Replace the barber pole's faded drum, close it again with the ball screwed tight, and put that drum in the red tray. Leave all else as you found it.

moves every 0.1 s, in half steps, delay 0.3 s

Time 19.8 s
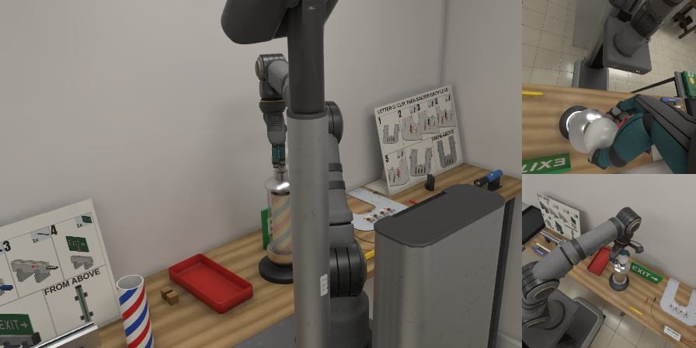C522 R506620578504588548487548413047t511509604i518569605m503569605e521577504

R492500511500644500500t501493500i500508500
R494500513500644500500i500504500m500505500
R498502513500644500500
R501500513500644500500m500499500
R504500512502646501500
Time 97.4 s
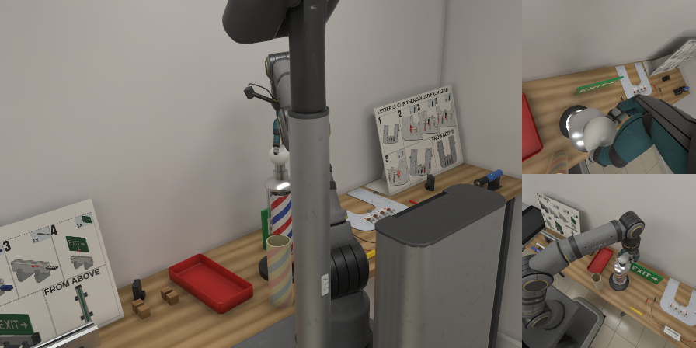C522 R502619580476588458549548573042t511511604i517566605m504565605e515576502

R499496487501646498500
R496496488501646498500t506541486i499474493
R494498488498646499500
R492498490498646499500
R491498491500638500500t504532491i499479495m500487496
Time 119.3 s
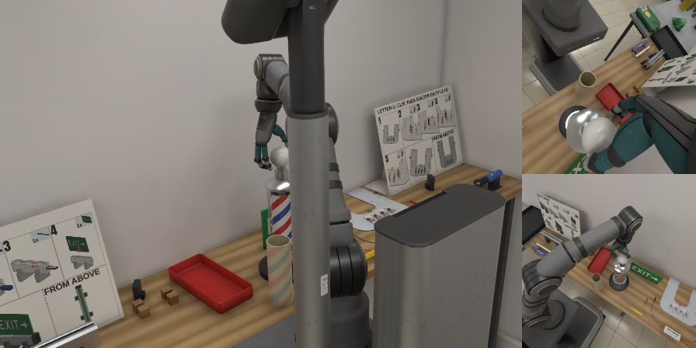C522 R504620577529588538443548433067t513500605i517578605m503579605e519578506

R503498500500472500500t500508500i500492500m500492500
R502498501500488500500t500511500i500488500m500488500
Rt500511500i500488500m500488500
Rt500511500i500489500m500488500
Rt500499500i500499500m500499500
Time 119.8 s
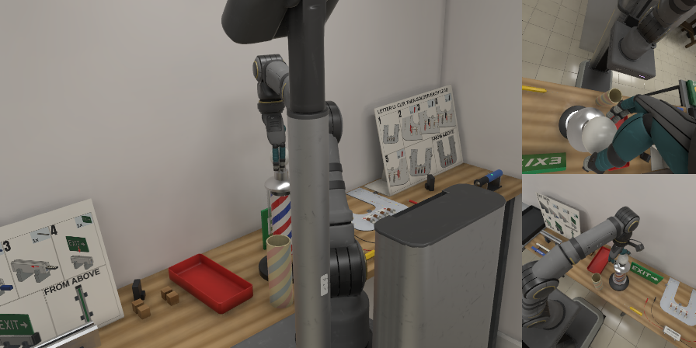C522 R505620578498588548499548412064t513501605i517577605m503577605e521577504

Rt501514498i500490498m500496498
Rt502531493i500480496m500491497
R499500502500508500500t504542485i499472492m500486496
R496500502500548500500i499472492
R491500503500596500500t505542484i499469491m501484496
R487500505500632500500
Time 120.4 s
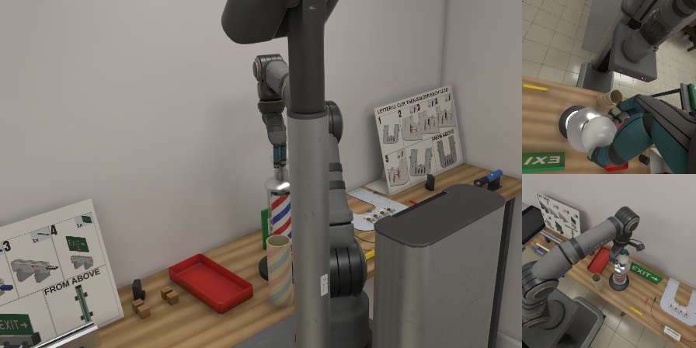C522 R505620578497588548502548412043t513511605i518567605m503566605e521577504

R485500507500644500500
R489500509500644500500
R489500512500644500500
R494500513500646500500t506542484i498472491m501486496
R495500514503646500500t506540486i498473492m501487496
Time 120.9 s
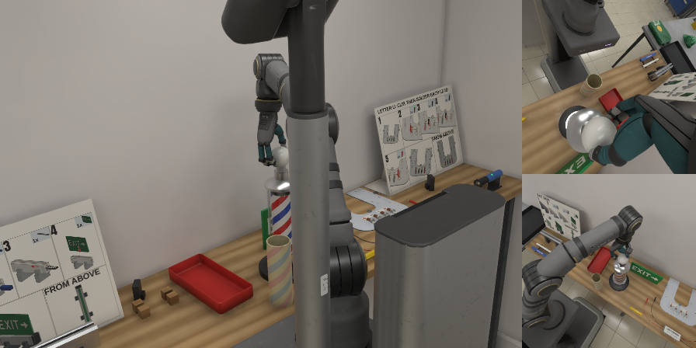C522 R504620577532588536439548437042t512511605i519566605m503564605e519578506

R498502513501646498500t506539487i498475493
R501500513501644498500t506538487m500488496
R502500511500646500500t507538488i499476494m500488497
R505498511501646498500
R507498507501646498500
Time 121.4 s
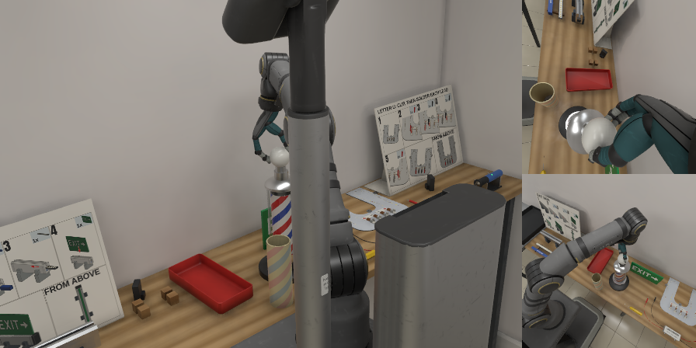C522 R502620577547588493414548516042t511510605i518565605m503564605e518579507

R508500503501644498500
R510500500500644500500
R509500497500636500500
R505500496498596499500
R498500496498550499500
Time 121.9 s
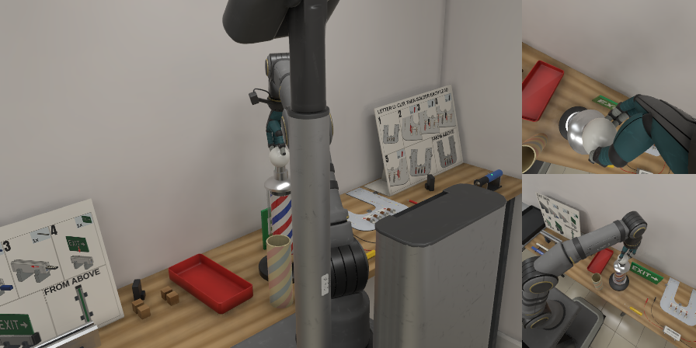C522 R501620579510588454486547587042t510510605i517565605m502564605e517578504

hold
hold
hold
R494500498497500500500t509538487i500475493
R497502498497514500500
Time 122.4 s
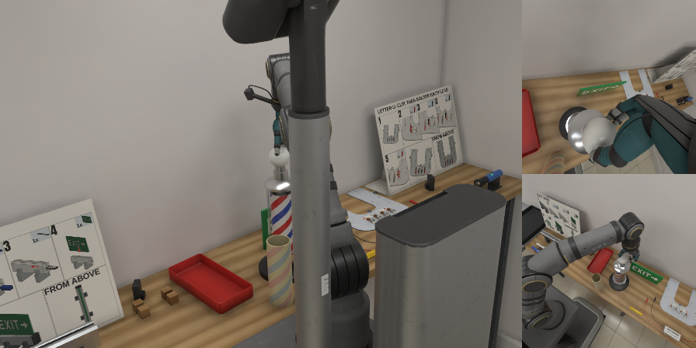C522 R502620580484588456533547582042t510511605i517566605m502564605e515576501

R497506498497528500500
R498508496497540500500
R497508498497544500500
R497508498497546500500
R497508498497546500500
R495506497497544500500t509540486i499474492
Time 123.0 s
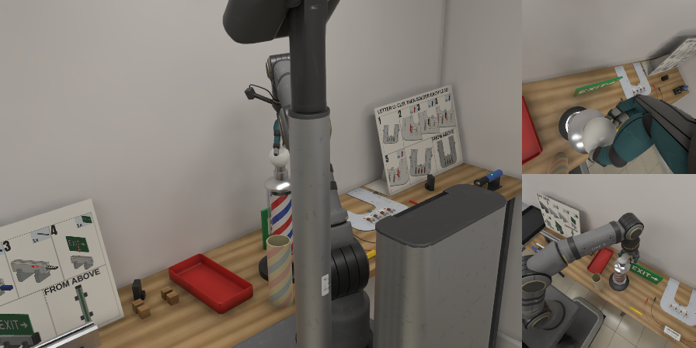C522 R502620580478588458544547577042t511511604i518566605m502564605e515576501

R494506498498544499500
R494506498498544499500
R494506498499546502500
R495506497499546502500
R495506497499546502500t509541485i500473492m501487496
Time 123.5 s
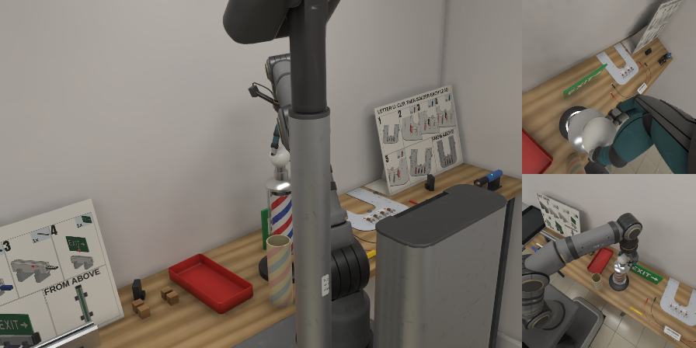C522 R503620580465588468567548557042t511510604i517565605m502564605e515575500

R494506498497544500500
R494508498497544500500
R494508498497546500500
R494506498499546502500
R494506498499546502500
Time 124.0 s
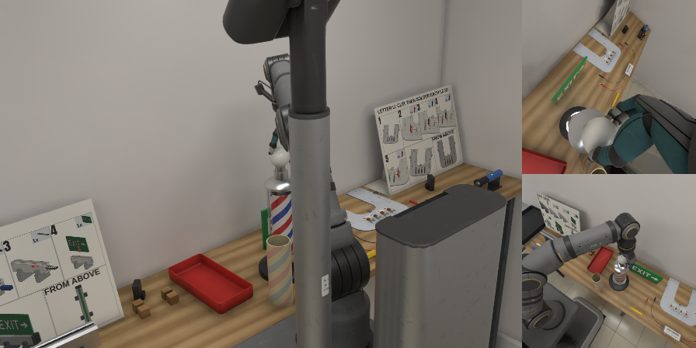C522 R503620580456588482582548531042t511511604i518566605m502564605e514575498

R494508498497546500500
R494508498497546500500
R494506501497546500500
R494506501499546502500
R494508501499544502500t513540486
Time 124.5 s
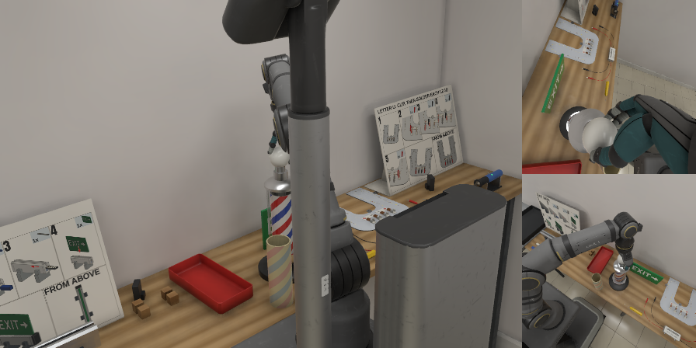C522 R504620580452588498588548501042t510511604i519565605m503564605e513575498

R494508501499536502500
R494508501497526500500
R496508502496520502500t516540486i497474492
R496506502498518503500
R496506502498518503500t517539486
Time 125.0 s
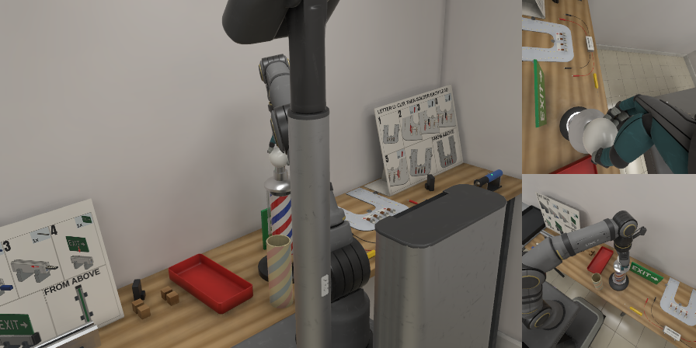C522 R504620580454588513584548475041t507511604i519565605m503565605e512575498

R496506502499518502500
R496508502499516502500
R496508502499516502500t517541485
R496506502498516503500
R498506503498518503500
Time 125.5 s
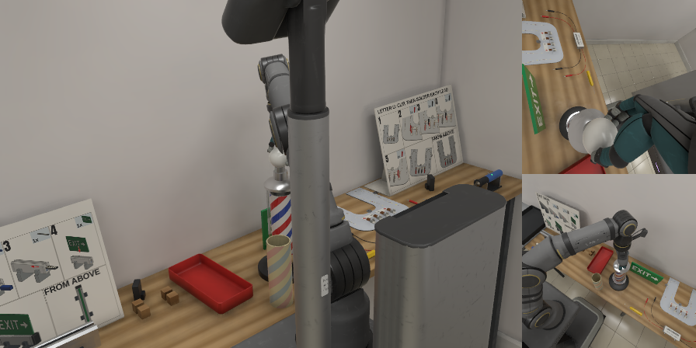C522 R504620580457588519579548462042t508511604i518565605m503565605e511575498

R499502504500496500500
Rt518541485i498473492
hold
hold
Rm501489497
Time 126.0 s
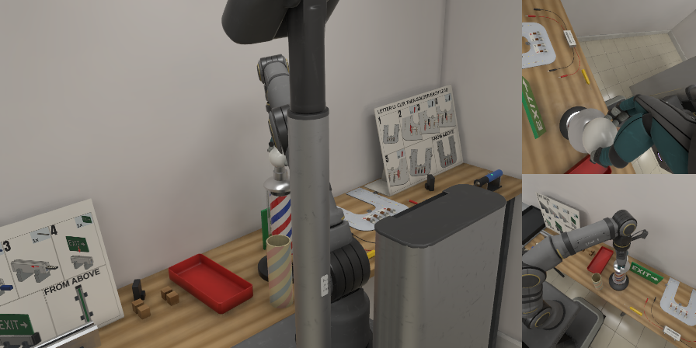C522 R504620580458588523576548456042t509511604i518565605m503564605e511575498

R502500501500500500500
hold
hold
Rt510541485
R502500501500500500500
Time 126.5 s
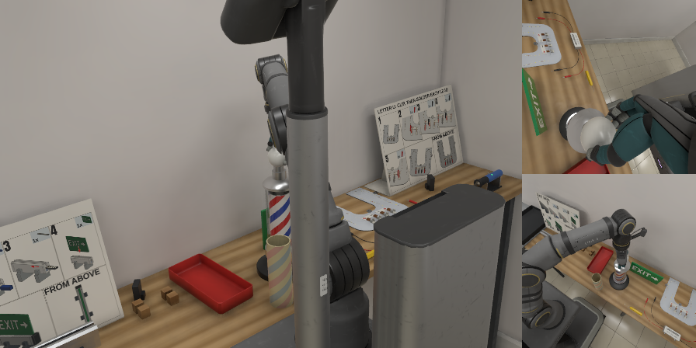C522 R503620580458588522579547460042t515510605i517565605m503563605e511575498

hold
hold
hold
Rt507534491i499478495m501492498
R504500501498504503500t503514499i499492499m500497500
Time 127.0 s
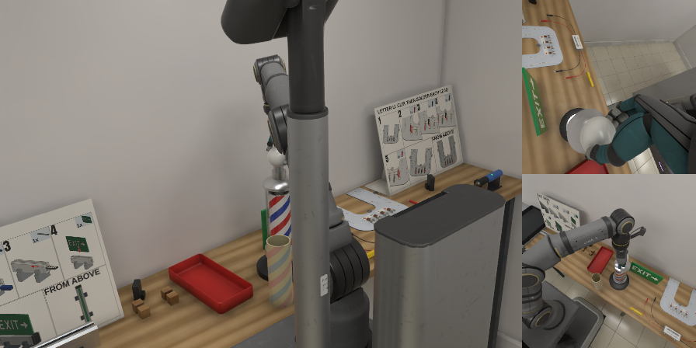C522 R503620580459588522580547462041t516510605i517565605m503563605e511575497

R507500500497508505500t500499500i500501500m500501500
Ri500501500
R506500502t501500500i500502500m500502500
Rt502500500i500503500m500503500
Rt502497499i500505500m500505500
Rt501494499i500510500m500510500
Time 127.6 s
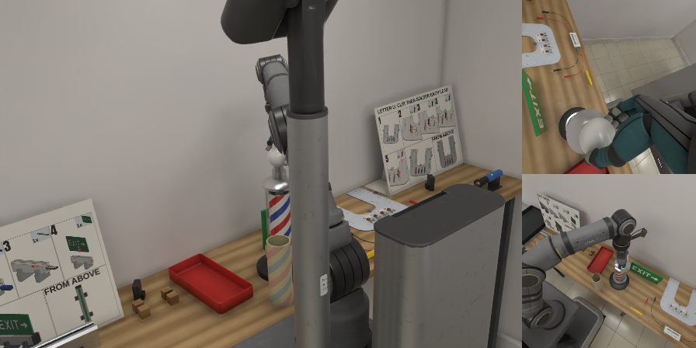C522 R504620580458588522578548459046t514506605i517566605m503563605e511575497

R500500500t499491499i500512500m500513500
Rt498495500i500508500m501509500
Rt498499501i500502500
Rt498502501
R500496500t499500500i500502500m500503500
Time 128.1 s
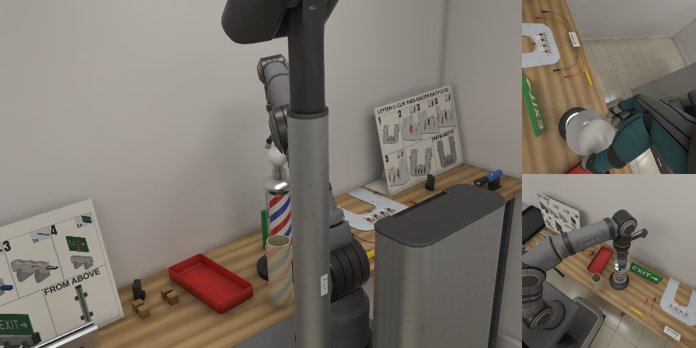C522 R504620580458588522577548459067t515498604i517579606m503576605e511575498

R503470502t499497500i500504500m500505500
R508440506498498499500t500498500i500503500m500504500
R527434517498480499500t500498500i500502500m500503500
R550454530500456500500t500498500m500502500
R580498546500422503500
R602538556500398503500i500501500m500501500
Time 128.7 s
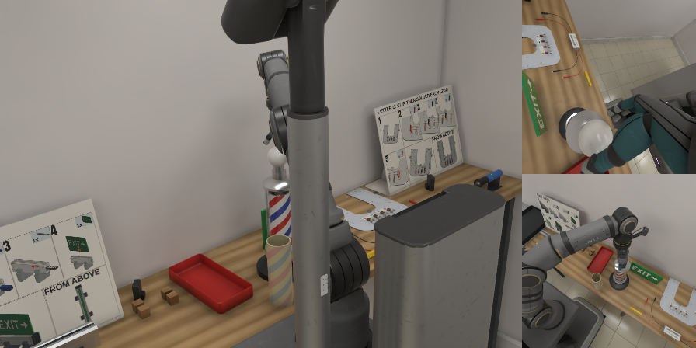C522 R504615580458588522578548459074t513496605i517583606m504582605e511576499

R608576555503382502500
R600598545506376502500m500501500
R584616527512376504500
R568628511514376508500t500499500
R550634488518374510500
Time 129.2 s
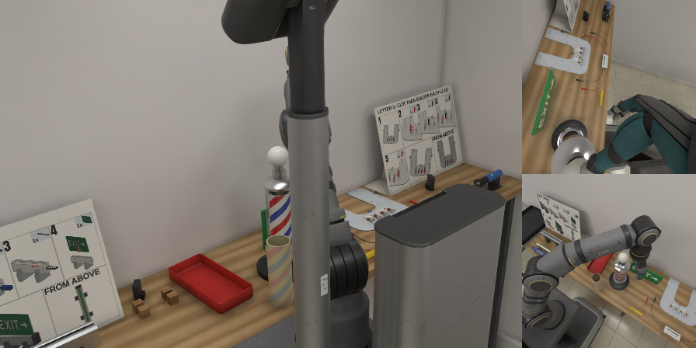C522 R520616588451587495587549507078t512494604i517585605m504584605e517579507

R535636468518376513500
R514628441527396528500
R493618422531422551500
R475604400533454579500
R464594387531478602500
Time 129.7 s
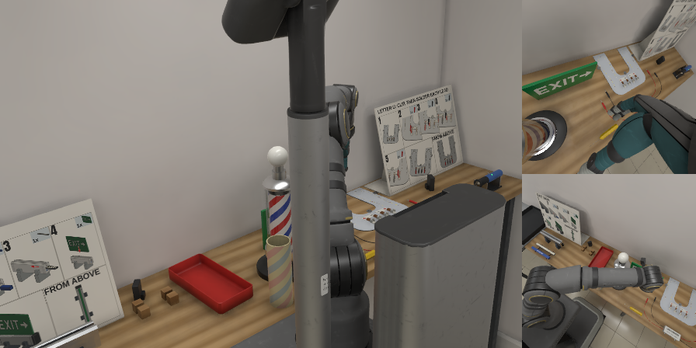C522 R533640588466587465547549574079t512493604i517585606m504585605e526578506

R456586377529492615500
R450580375528498617500
R448568386526500603500
R453554404521500585500
R467532438513500555500
